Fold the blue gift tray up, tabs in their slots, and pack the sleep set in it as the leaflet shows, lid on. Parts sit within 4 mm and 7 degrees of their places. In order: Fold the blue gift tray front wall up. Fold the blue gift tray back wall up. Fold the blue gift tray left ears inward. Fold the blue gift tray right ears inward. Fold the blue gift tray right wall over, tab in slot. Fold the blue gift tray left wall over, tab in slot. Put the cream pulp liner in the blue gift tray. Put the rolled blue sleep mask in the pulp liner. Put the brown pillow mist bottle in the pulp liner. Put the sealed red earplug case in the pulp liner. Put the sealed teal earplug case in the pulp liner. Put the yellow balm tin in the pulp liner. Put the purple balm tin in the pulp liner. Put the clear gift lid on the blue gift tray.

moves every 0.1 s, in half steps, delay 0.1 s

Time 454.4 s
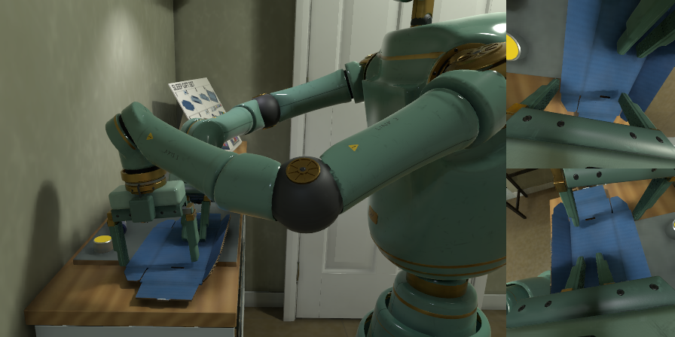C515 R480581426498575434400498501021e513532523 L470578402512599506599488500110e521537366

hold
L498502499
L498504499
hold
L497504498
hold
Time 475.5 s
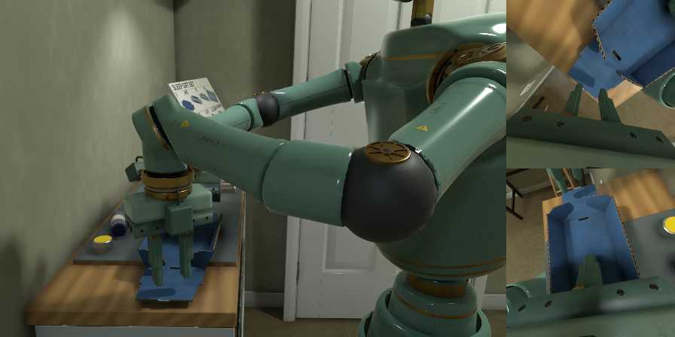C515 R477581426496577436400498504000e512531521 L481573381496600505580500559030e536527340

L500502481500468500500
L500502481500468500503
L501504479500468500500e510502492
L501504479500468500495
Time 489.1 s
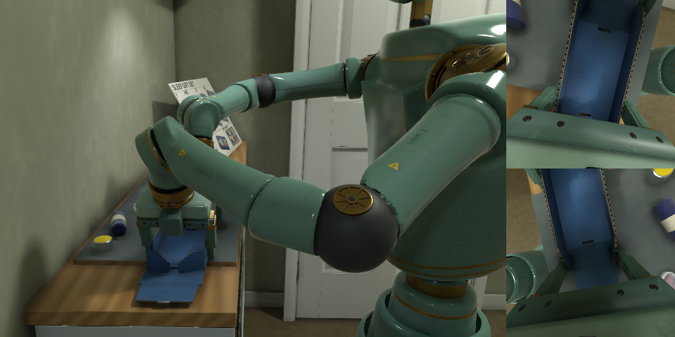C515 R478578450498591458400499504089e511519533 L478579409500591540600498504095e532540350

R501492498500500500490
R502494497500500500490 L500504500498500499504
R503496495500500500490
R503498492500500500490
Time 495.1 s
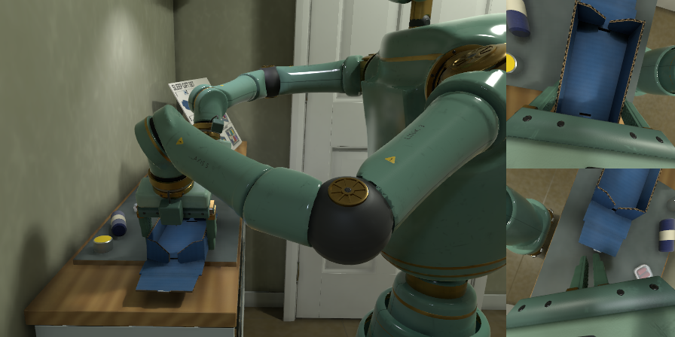C515 R478574472498590457420473446010e517514552 L478576410501592540600498504094e531538350

R505498522500474512500 L501498510
R505498522500472512500 L501498510
R503498521501472513500 L503498511
R504498519501474513503 L503498511
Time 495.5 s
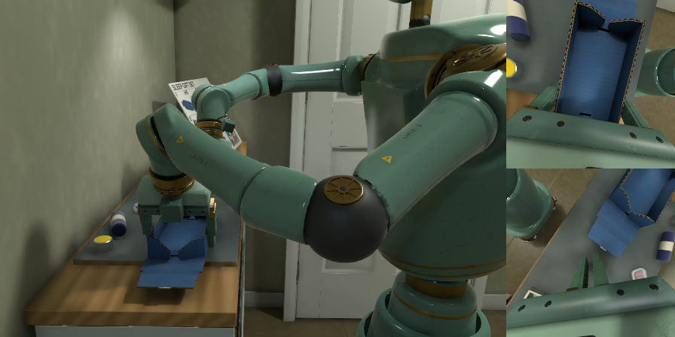C515 R478574476498590457436466431010e519513556 L478575412501592540600498504094e530538351

R505498518500476512500 L500498512
R504500517500476512494 L500498512
R503500518501476510500 L501498513
R504500517501478510500 L501498513
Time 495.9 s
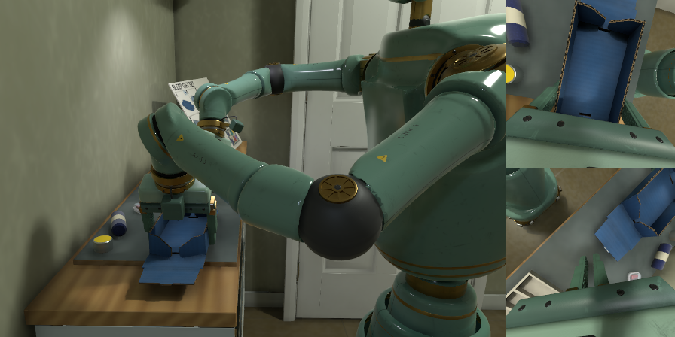C515 R478574480498590457454461420004e521512559 L478575415501592540600498504094e529538353

R504500517501480510500 L501500513
R504500517499480509500 L501500513
R504500512500480507500 L500498514
R505498510500482507495 L500498514
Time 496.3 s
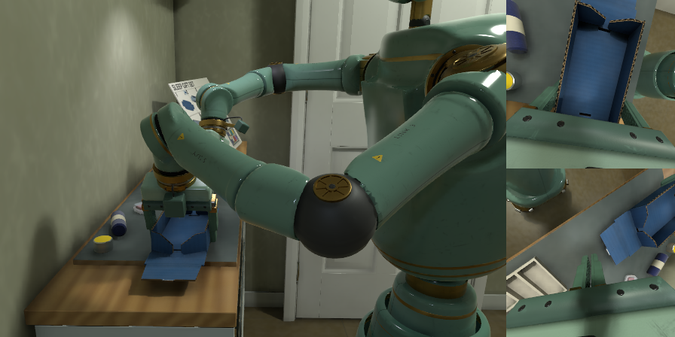C515 R478574483498590456470458414005e523512562 L478575418501592540600498504094e528538354

R504498509500484507500 L501500513
R502498508500486507500 L501500513
R502500508501488506500 L501500513
R502500508501488506500 L501500513
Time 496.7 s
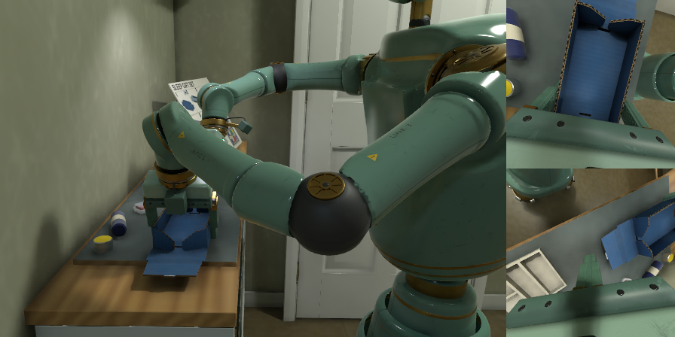C515 R478573485499590456483457411000e524511563 L478575421501592540600498504094e527538356

R503498507500490504500 L501500513
R502498504500490504500 L501498510
R501500503500492504500 L501498510
R501498503501494503500 L501498510
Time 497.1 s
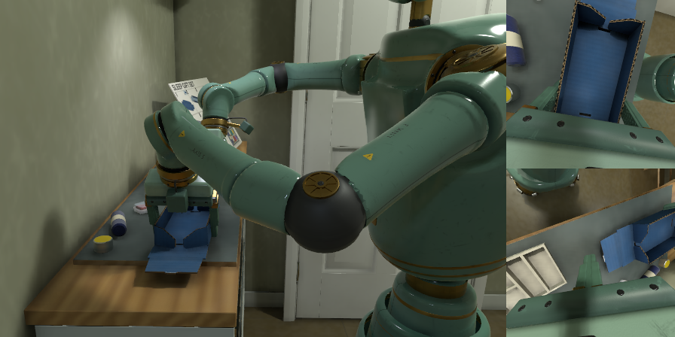C515 R478573486499590456492456410000e525511564 L478575423501592540600498504094e526539358

R502498504501494503500 L501498510
R502500504501494503500 L502498508
L501498506
R503500499499498502500 L501498506
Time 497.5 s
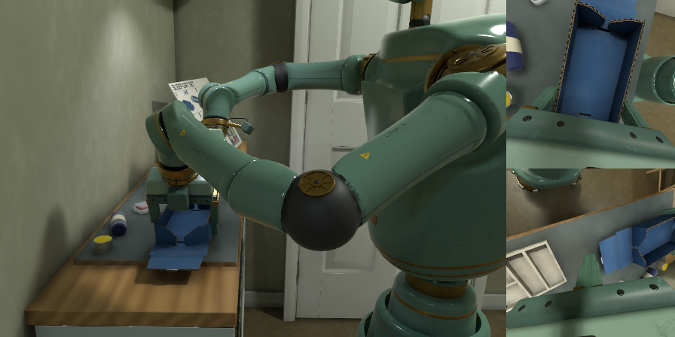C515 R479573487499590457497457410000e525511565 L478575426501592540600498504094e525539359

L501500506
L501500506
R504504498
R503510495 L502498501
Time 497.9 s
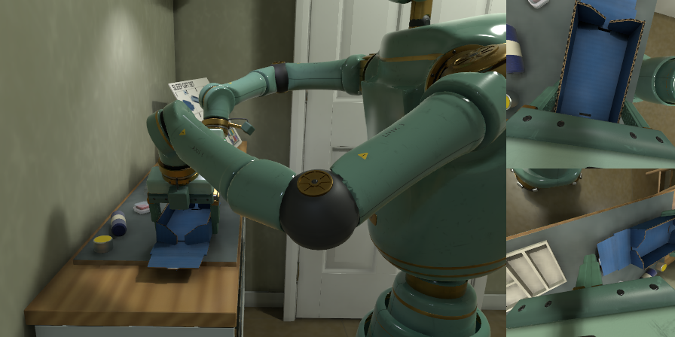C515 R479573486499590456498456410000e525511565 L478575427501592540600498504094e525539360

R502516494
R500522496
R500522496
R500518496
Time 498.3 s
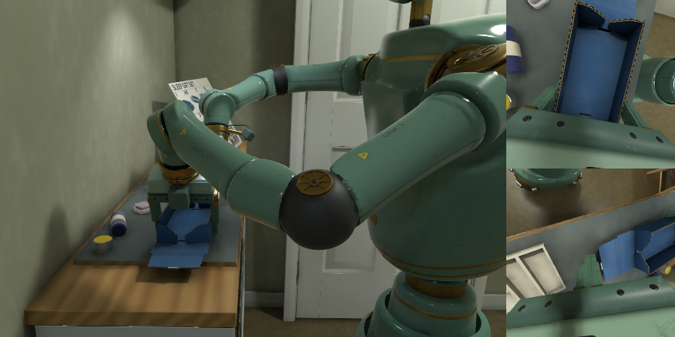C515 R479578485499590456498456410000e525513564 L478575427501592540600498504094e525539360

R501510498
hold
R500500500
hold
hold
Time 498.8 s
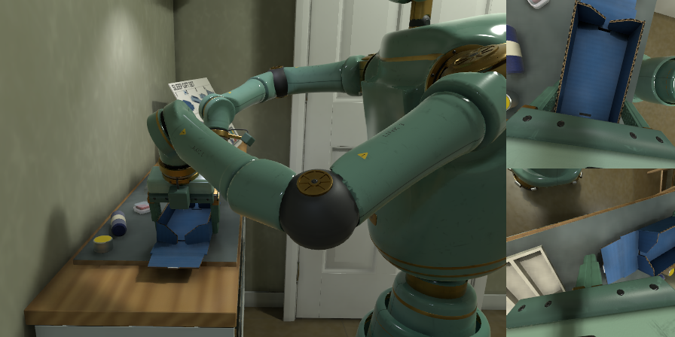C515 R479580485499590456498456410000e524515563 L478575427501592540600498504094e525539360

hold
R501496498 L503498499
L504496500
hold
hold
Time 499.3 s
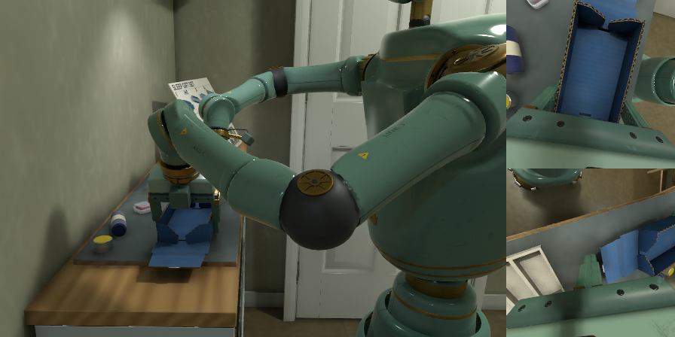C515 R479580485499590456498456410000e524514563 L479575427501592540600498504094e525539360

hold
R502502494
R501504487
R501504487
R502500489 L502500501
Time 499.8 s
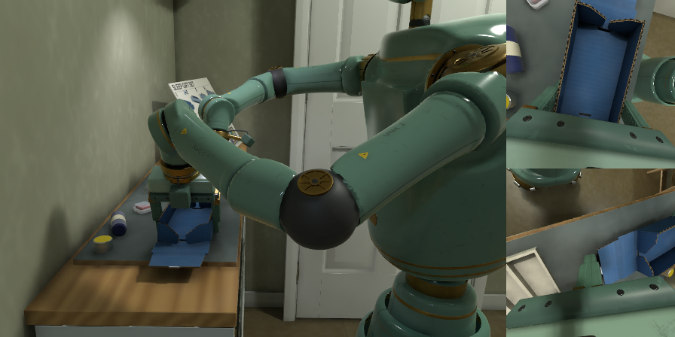C515 R479580483499590456498456410000e524515562 L479575427501592540600498504094e525539360

L502504501
R502498497 L501508498
L501510498
R502498497 L502514501
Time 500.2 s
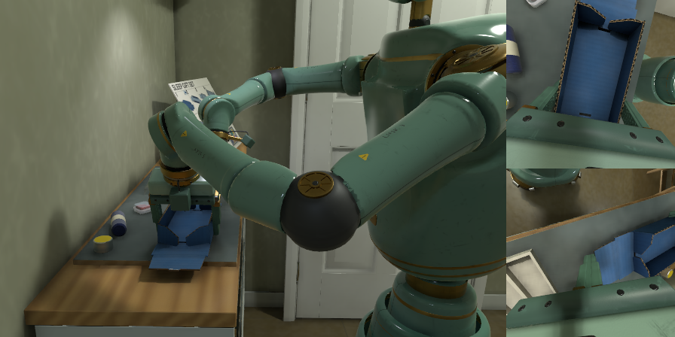C515 R479580482499590456498456410000e523515561 L479576427501592540600498503094e525539360

R500496496 L502514501
L502512501
R500494496 L502508501
R502492497 L503508502
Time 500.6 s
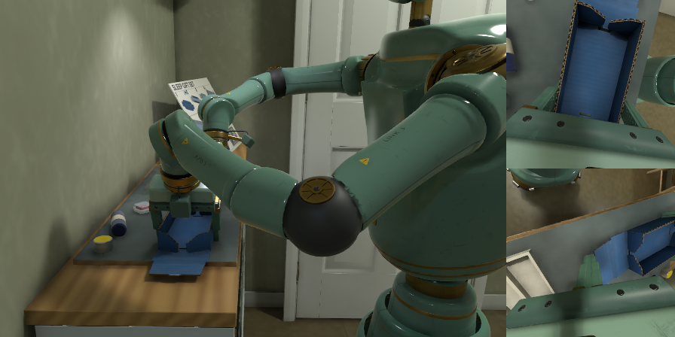C515 R479580481499590456498456410000e523515561 L479579427500592540600498504094e526541360

R502488497
R500488496500500500514 L502508501
R502486494500500500507
R501486491500500500503
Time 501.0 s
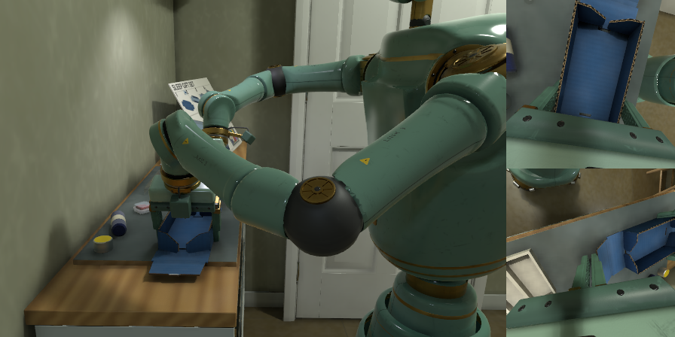C515 R479577481499590456498456410013e522514561 L479579426500592540600498503094e526541360

R500488493
R500488496500500500511
R499488497
R499488494
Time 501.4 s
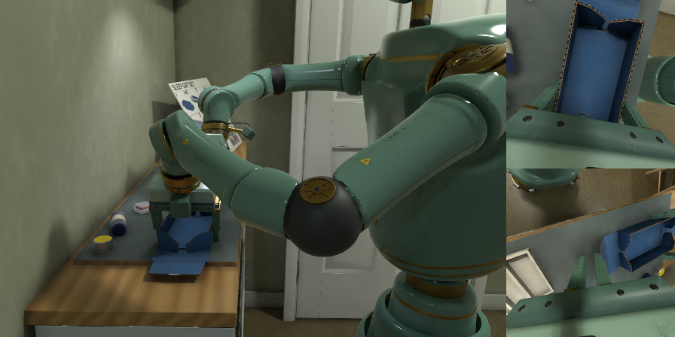C515 R479575480499590457498457410016e522512560 L479579427500592540600498503094e526541360

hold
L502510501500500500500
R500498500
hold
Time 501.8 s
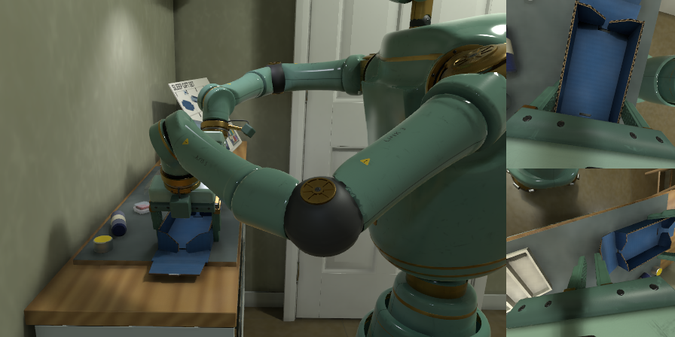C515 R479573479499590457498457410016e522512560 L479579427500592540600498503094e526541360

hold
R498494496500500500508
R497488493500500500512
R497486489
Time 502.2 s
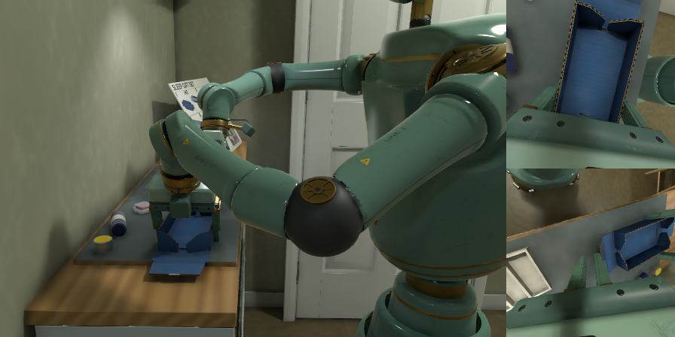C515 R479572479499590457498457410027e522511560 L479579427500592540600498503094e526541360

R499486487
R498488485
R498488480
R498488477503500499500
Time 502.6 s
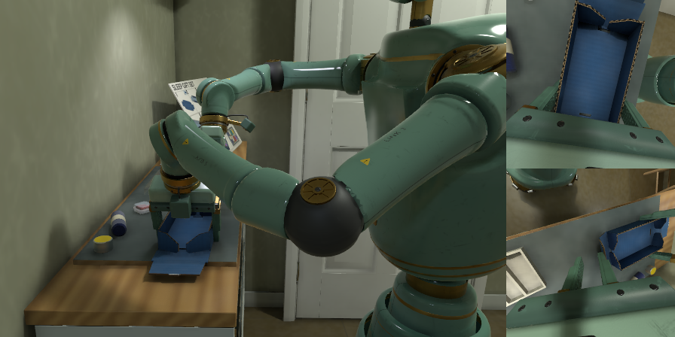C515 R479570476499590457498457410028e520510558 L479579427500592540600498503094e526541360

R497490475507500500505
R499490471510500499500
R501490472510500499500
R503494473507500500497
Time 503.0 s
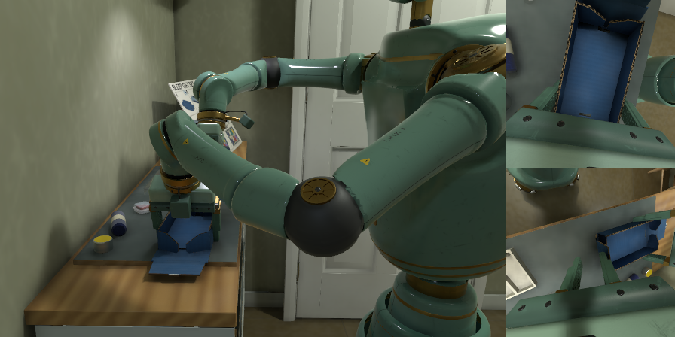C515 R478567470499592462497462408033e517507552 L479579427500592540600498503094e526541360

R502496475507500500500
R501498484
hold
hold
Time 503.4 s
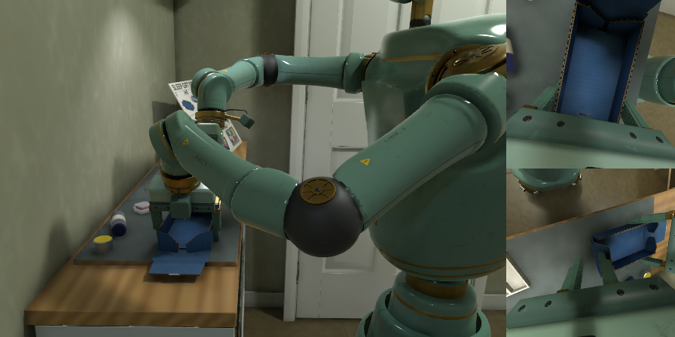C515 R479566466499594466497466406029e514505546 L479579427500592540600498503094e526541360

hold
hold
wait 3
R500502500
hold
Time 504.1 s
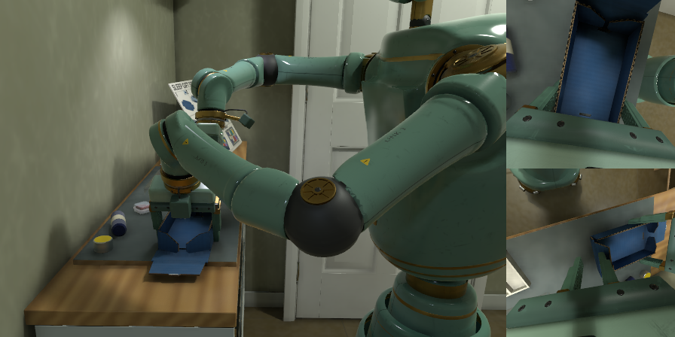C515 R479566466499594466497466406029e514505546 L479579427500592540600498503094e526541360

hold
hold
R497500489504500500500
R497502479509500501500
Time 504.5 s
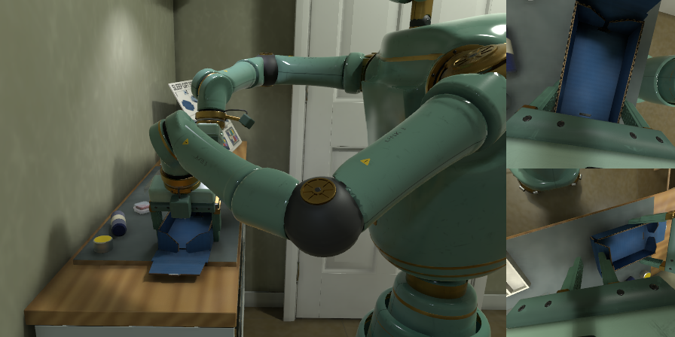C515 R479566466499594466497466406029e514505546 L479579427500592540600498503094e526541360

R496502476510500499500
R498504480510500499500
R500508481512500500500
R500510481512500500500
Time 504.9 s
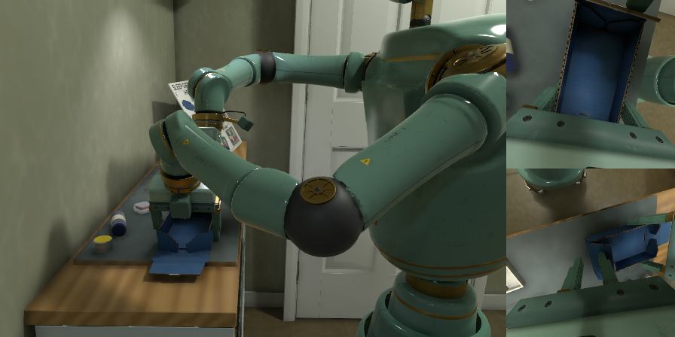C515 R478567461500596474497474404029e511503539 L479579427500592540600498503094e526541360

R499514483512500500500
R499518487509500501500
R499518490507498500500
R500516493509500501503
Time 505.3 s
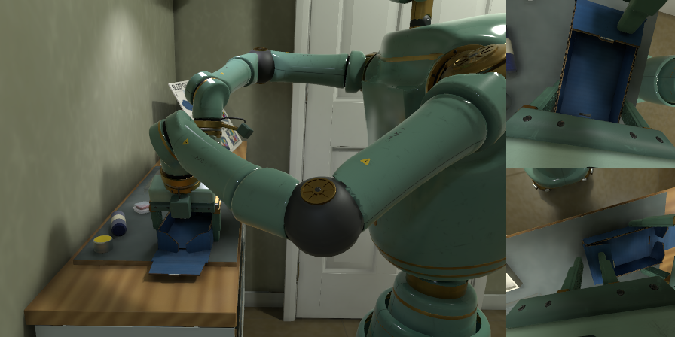C515 R478570458500598481497481402029e509502531 L479579427500592540600498503094e526541360

R499518494510500499503
R500520496508500498496
R501514498504500500500
hold
